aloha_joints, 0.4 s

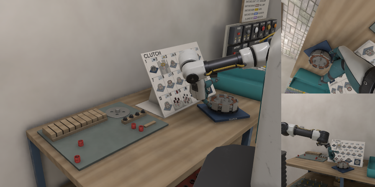R joints -18 81 108 50 -98 -44, 262 -633 118, -40 -86 -31, 14 27 -95, 72, tips 15 -13 123, 16 105 124, 6 43 75, -10 41 66, -21 39 60. Torso joints 338. Base. Camera 84 389 512, 42 -83 -37, -89 -46 -1
[-0.322, 1.422, 1.884, 0.867, -1.702, -0.763, 0.75, 0.015, -0.013, 0.123, 0.016, 0.105, 0.124, 0.006, 0.043, 0.075, -0.010, 0.041, 0.066, -0.021, 0.039, 0.060, 0.338, 0.000, 0.000, 0.000]

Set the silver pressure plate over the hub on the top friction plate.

[-0.128, 1.227, 1.885, 0.754, -1.806, -0.796, 0.52, 0.015, 0.005, 0.125, 0.015, 0.092, 0.126, 0.006, 0.043, 0.075, -0.010, 0.041, 0.066, -0.021, 0.039, 0.060, 0.339, 0.000, 0.000, 0.000]
